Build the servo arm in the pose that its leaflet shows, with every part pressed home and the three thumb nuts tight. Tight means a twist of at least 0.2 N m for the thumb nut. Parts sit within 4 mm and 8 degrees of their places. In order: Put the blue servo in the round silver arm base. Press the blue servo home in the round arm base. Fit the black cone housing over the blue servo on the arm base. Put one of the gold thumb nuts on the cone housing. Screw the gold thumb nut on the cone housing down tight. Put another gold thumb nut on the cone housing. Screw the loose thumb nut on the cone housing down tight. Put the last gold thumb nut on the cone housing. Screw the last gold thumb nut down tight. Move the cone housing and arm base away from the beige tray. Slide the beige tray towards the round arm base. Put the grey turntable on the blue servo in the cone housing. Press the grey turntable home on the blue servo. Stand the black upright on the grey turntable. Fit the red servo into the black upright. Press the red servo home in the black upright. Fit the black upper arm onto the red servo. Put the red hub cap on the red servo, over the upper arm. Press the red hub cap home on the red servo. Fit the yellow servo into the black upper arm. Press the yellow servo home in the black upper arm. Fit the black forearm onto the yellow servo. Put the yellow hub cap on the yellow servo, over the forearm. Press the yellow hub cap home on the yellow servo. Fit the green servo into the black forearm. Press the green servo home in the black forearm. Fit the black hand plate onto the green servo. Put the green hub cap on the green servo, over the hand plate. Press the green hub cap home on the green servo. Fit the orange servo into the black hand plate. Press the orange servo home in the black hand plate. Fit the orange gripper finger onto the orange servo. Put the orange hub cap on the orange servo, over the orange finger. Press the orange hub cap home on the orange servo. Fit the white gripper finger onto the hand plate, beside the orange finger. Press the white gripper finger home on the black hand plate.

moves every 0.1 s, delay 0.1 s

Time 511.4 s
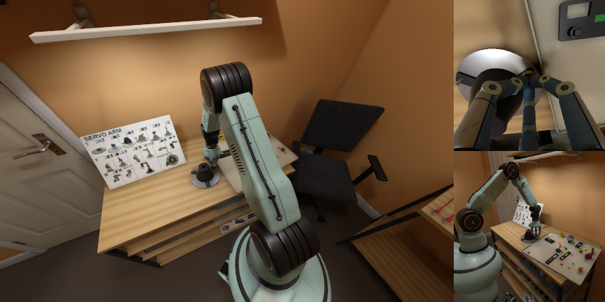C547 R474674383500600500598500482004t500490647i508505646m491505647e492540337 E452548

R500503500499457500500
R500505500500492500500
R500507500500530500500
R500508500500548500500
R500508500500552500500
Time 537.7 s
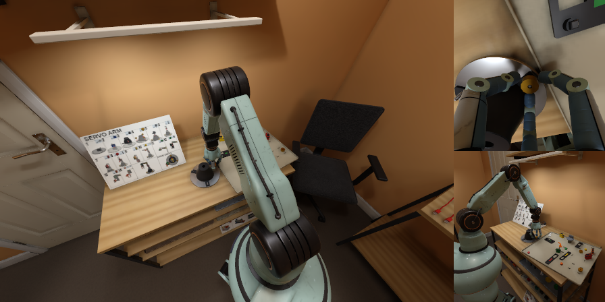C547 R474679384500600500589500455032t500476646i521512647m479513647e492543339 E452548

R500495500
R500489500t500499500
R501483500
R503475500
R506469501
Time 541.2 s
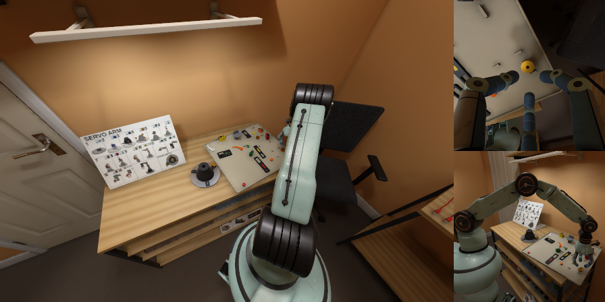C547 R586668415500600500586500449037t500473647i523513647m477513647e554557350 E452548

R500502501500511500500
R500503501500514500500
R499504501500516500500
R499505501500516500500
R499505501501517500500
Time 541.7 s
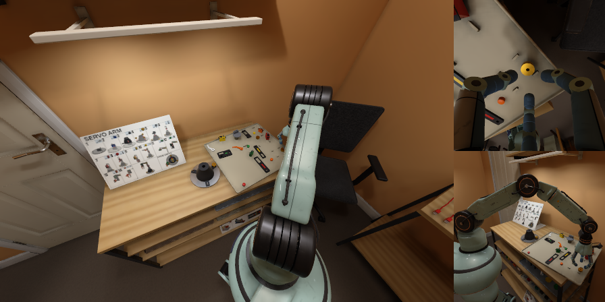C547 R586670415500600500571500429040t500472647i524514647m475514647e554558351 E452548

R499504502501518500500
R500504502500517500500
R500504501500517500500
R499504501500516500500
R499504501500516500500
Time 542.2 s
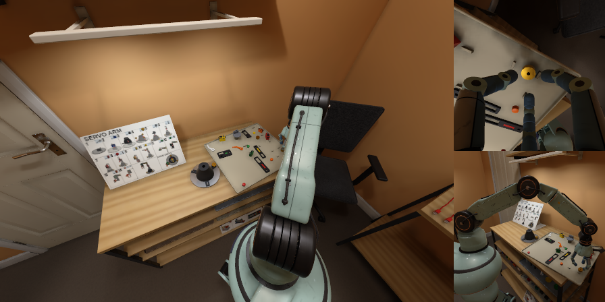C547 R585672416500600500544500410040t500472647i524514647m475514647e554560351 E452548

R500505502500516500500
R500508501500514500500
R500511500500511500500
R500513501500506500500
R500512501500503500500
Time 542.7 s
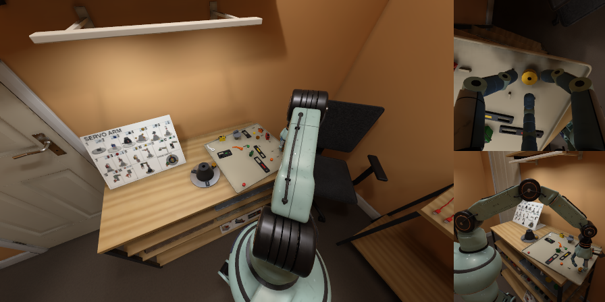C547 R585676416500600500520500402040t500472647i524514647m475514647e555563353 E452548

R500510500
R500507500
R500503500
hold
hold
Rt500505500i495497500m506497500
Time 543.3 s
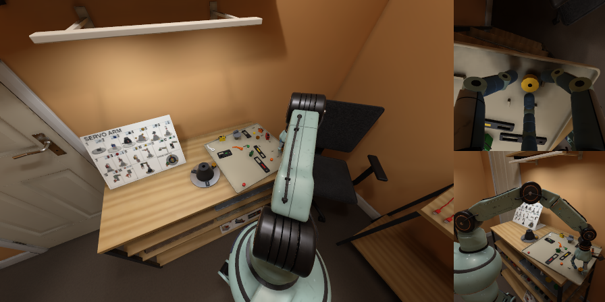C547 R585680417500600500519500402040t500472647i524514647m475514647e555566354 E452548

hold
Rt500505500i495497500m506497500
Rt500505500i495497500m506497500
Rt500505500i495497500m506497500
Rt500505500i495497500m506497499
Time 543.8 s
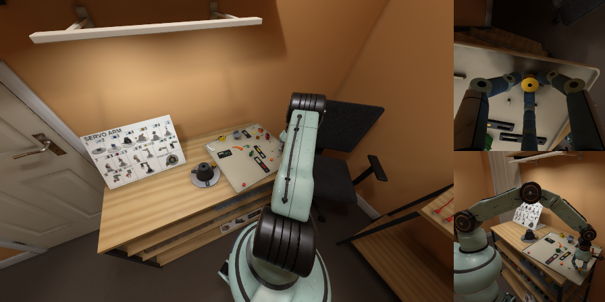C547 R585680417500600500519500402025t500479647i518510647m483510647e555566354 E452548

Rt500501500i498499499m503498499
Rt500503498i494497496m507496496
R500501500t500507496i490494494m511494494
hold
Ri490496496m509495495
Rt500506498m509495496
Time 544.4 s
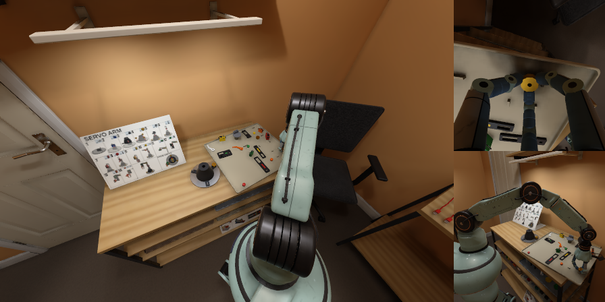C547 R585681417500600500519500402021t500481646i517509646m485508647e555566354 E452548

hold
Ri491495496
hold
R500499500
R500497500
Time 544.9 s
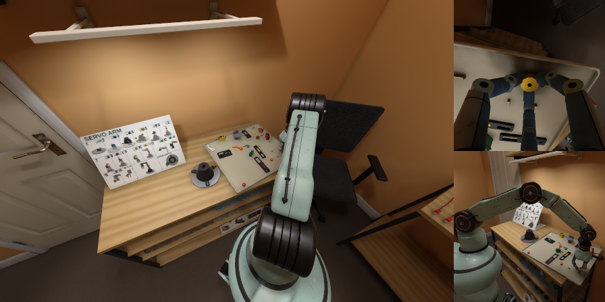C547 R585680417500600500519500402021t500481646i516509647m484508647e555566354 E452548

R500493500
R500488500
R497483500m510496495
R493480500500499500500
R484481502500497500500
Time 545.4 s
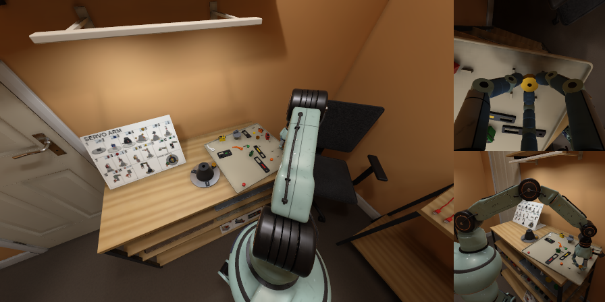C547 R584674417500600500519500402021t500481646i517509647m485509647e554563353 E452548

R473485503499495500500
R463489504499492500500
R456493505500491500500
R452495506500490500500
R451496506499490500500
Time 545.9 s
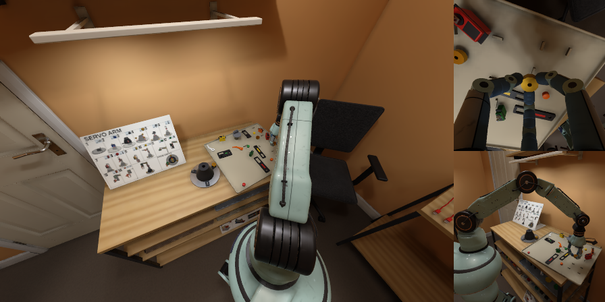C547 R566668419501600500531500405021t500481646i517509647m485509647e545555352 E452548

R449497504499490500500
R449496502500490500500
R451496499500490500500
R450496496499489500500
R451496495499490501500
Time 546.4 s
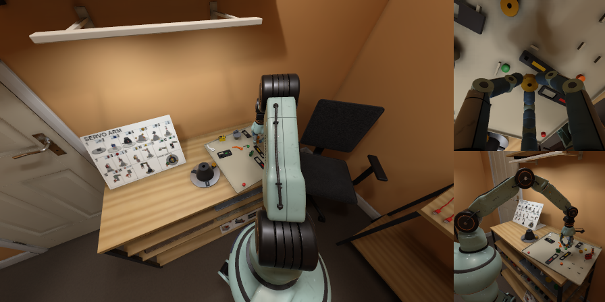C547 R539666420502600499549498413021t500481646i517509647m485509647e529551352 E452548

R450496493500490501500
R452495492500490500500
R451495490500489500500
R452496489499489501500
R453496487499490501500
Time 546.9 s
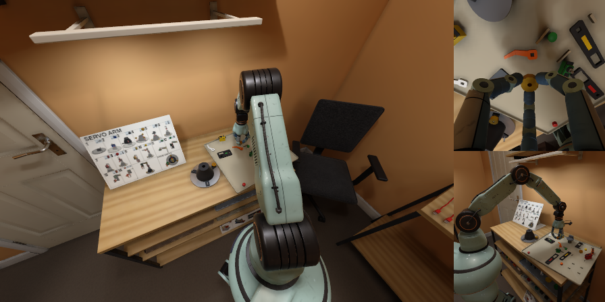C547 R511663415502600499566498425021t500481646i517509647m485509647e515547349 E452548

R453496484500490500500
R454495481500489500500
R455494479500489501500
R456494479500490501500
R456495478499490501500
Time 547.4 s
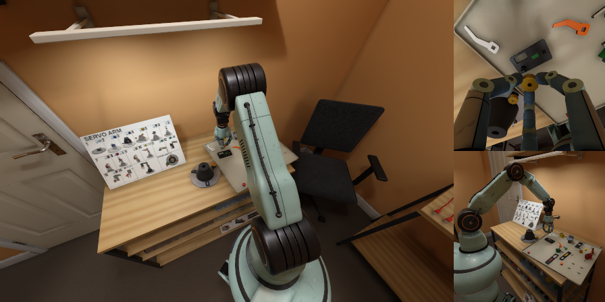C547 R486661406502600499580498440021t500481646i517509647m485509647e502543342 E452548

R457495477499489501500t500507497m509497496
R459495474500489500500
R460494471500489500500
R461494469500489501500
R462494468499489501500
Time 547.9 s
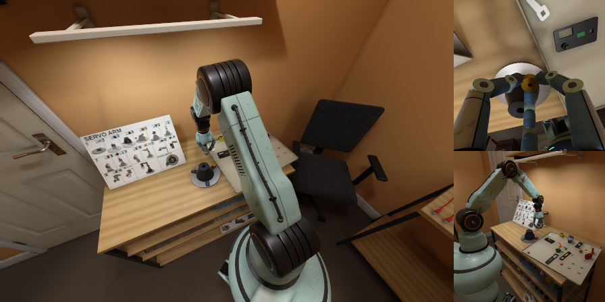C547 R463658392502600500590498457021t500481646i517509647m485509647e491538334 E452548

R464497469499489501500
R468501472500490501500
R475509478500492501500
R482518485499495501500
R490525492499497500500
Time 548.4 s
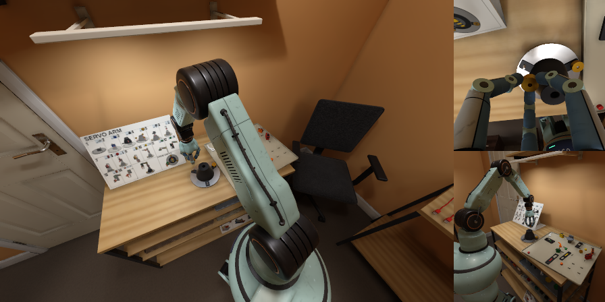C547 R446660377501600500597499474021t500481646i517509647m485509647e483536327 E452548

R496526496
R499521499
R501513500
R501506500
R500502500
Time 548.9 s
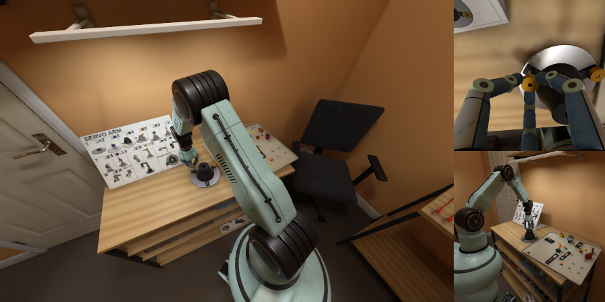C547 R444670375501600499597499476021t500481646i517509647m485509647e479543330 E452548

hold
hold
Ri490496496m509495496
R500501500
R501504499501500501500
R501506498
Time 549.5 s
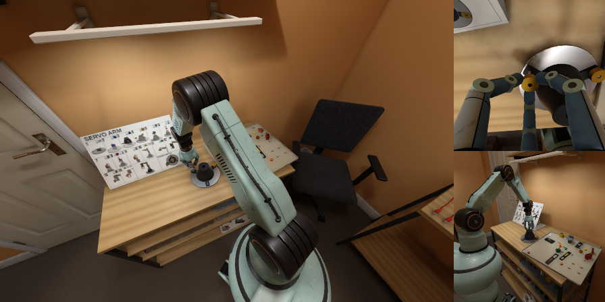C547 R444671375501600499597499476021t500481646i517509647m485509647e478543330 E452548

R501506498
R500505498
hold
hold
hold
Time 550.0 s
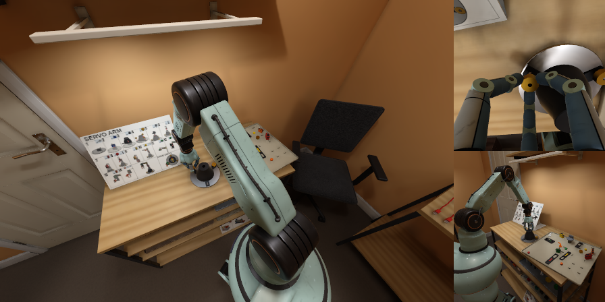C547 R444673375500600500597500476021t500481646i517510647m484509647e478544330 E452548

hold
R500501500
R500502500
hold
R500501500
R500501500
R500502500
